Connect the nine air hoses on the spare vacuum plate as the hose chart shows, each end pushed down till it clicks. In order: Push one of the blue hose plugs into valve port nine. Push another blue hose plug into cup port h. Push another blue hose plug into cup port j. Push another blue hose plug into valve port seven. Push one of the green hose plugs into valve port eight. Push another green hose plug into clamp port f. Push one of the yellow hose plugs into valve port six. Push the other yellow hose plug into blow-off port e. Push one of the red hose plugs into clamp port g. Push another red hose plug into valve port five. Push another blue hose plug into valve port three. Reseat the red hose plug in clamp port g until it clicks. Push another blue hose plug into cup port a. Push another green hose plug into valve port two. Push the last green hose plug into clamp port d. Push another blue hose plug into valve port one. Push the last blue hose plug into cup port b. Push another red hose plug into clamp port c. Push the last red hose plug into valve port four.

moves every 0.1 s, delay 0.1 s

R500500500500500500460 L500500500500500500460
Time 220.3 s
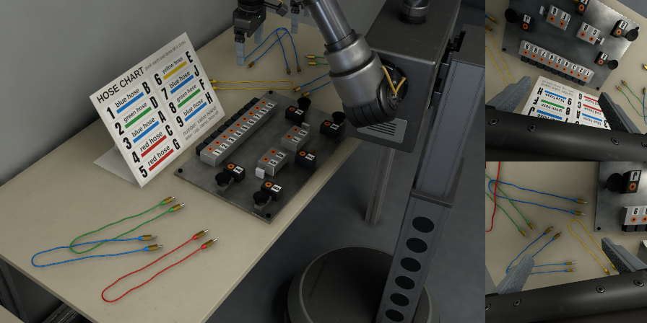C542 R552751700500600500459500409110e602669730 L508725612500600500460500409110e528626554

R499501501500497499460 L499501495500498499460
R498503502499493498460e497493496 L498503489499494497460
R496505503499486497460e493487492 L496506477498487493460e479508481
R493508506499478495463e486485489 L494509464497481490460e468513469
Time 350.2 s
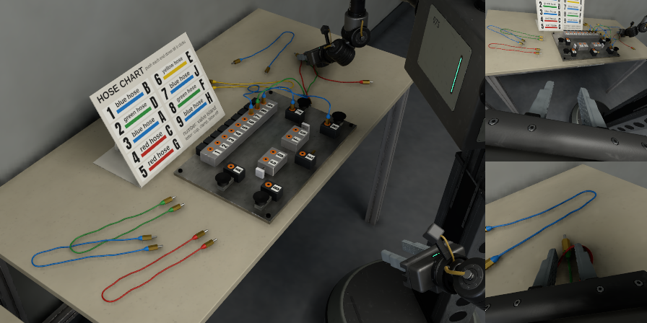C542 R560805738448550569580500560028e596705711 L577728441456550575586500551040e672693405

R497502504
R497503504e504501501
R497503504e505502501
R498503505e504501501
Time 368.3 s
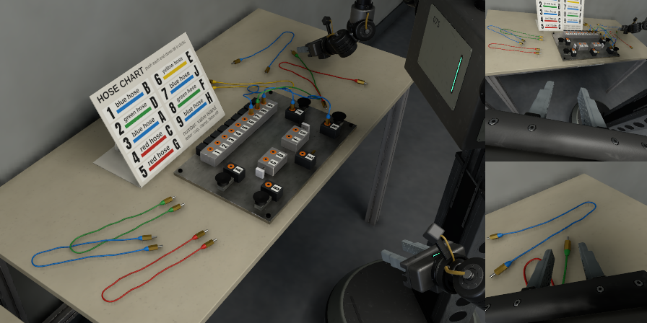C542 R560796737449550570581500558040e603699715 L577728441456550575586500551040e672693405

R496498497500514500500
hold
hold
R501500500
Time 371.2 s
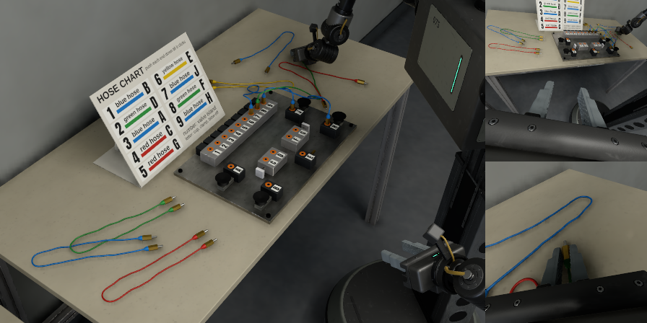C542 R553805746460550577589500546013e597705712 L577728441456550575586500551040e672693405

R484463479490493495500
R476459467485489491500
R470460457482486488500
R468461450481485486500
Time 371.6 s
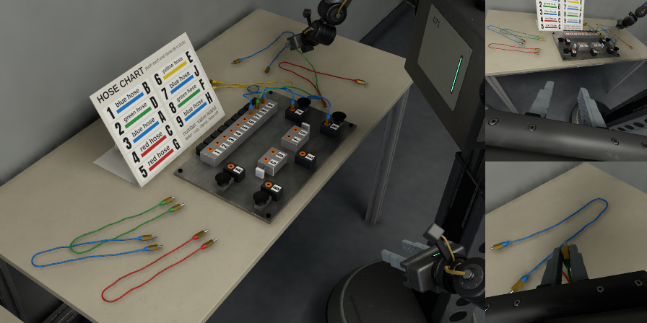C542 R545792736457564564583500556013e603690716 L577728441456550575586500551040e672693405

R469463447482485485500
R471464445483486485500
R474465443484487484500
R477466441486487484500
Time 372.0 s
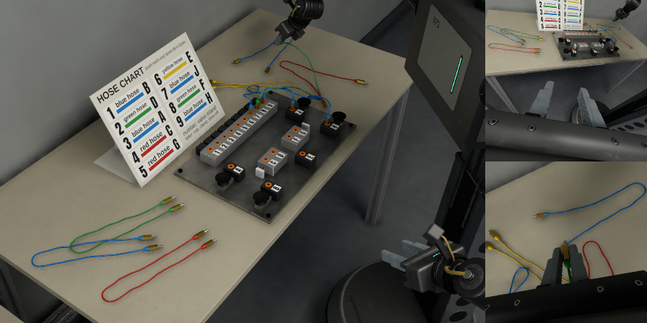C542 R534777715462584537570500571013e606682717 L577728441456550575586500551040e672693405

R480469442488488485500
R486478453491491488500
R491487465493494491500
R495492474495495493500
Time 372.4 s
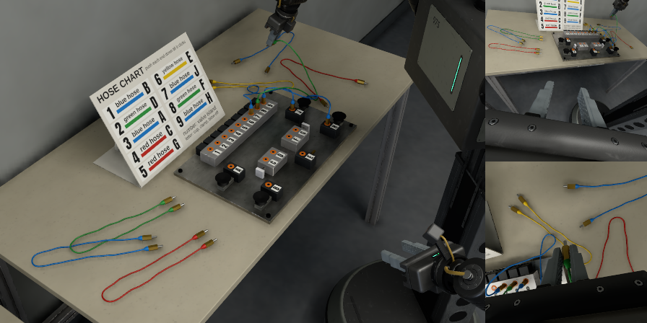C542 R527767695474594519559500581013e595687714 L577728441456550575586500551040e672693405

R496493476496495494500
R496493475496496494500e477499491
R495495470496495493500e474491490
R495495463495494491500e469485487
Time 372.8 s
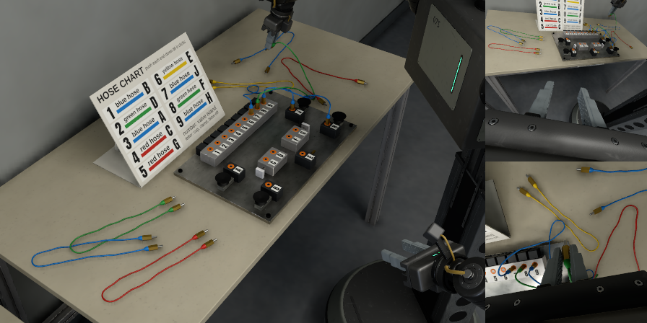C542 R525764685481597512554500584013e587689711 L577728441456550575586500551040e672693405

R497496457494493490500e466486484
R499496452494492488500e463486480
R502498442493490486500e456485472 Le500501500
R504498433492488483500e451480464
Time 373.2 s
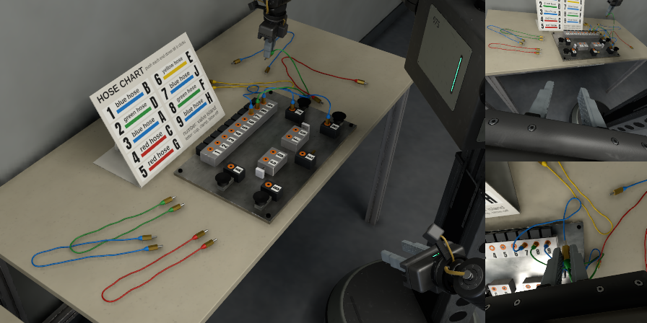C542 R524763668494600503545500590013e575683705 L577728441456550575586500551040e672693405

R508498428492488482500e450475458
R512498428493488482500e452471451
R517499429494487481500e454474446
R521500432495487480500e457482442
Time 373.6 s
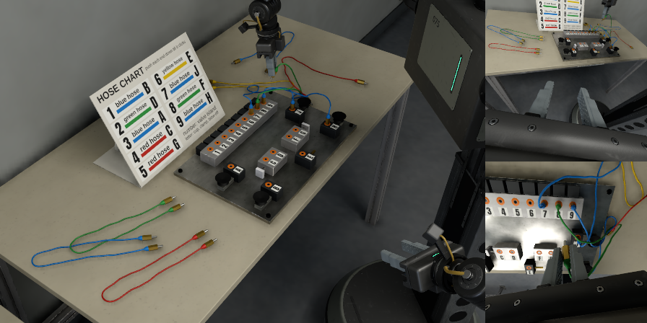C542 R528762640518598495529499596013e555674689 L577728441456550575586500551040e672693405

R524502435495487480500e462495443
R523510442496488481500e467508446
R520524455497491485500e474520453
R514538470498494489500
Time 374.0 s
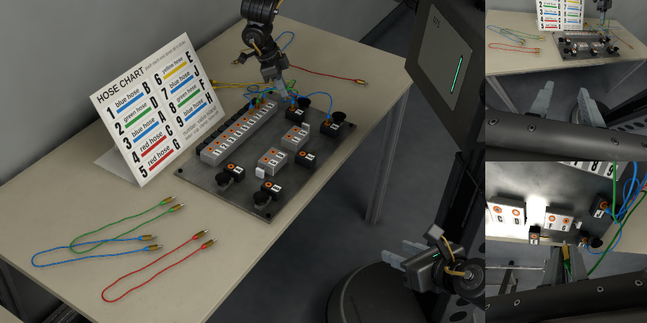C542 R537764616543590495512499599013e540671666 L577728441456550575586500551040e672693405

R507549485
R503550495499499498500e495539486
R501540500
R500525501
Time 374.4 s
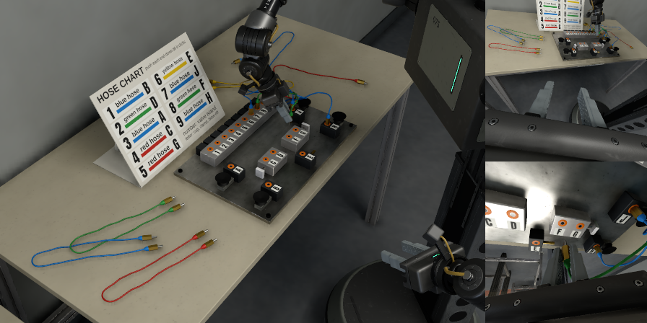C542 R540782610551586496508500600013e534684654 L577728441456550575586500551040e672693405

R500512500
hold
hold
hold
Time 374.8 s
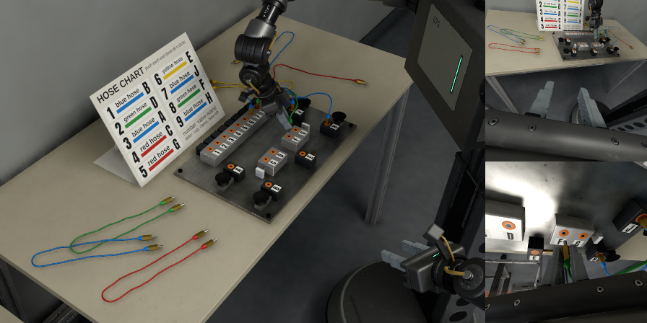C542 R540787610550587496508500600013e534689653 L577728441456550575586500551040e672693405

hold
hold
R500500500
R500502500
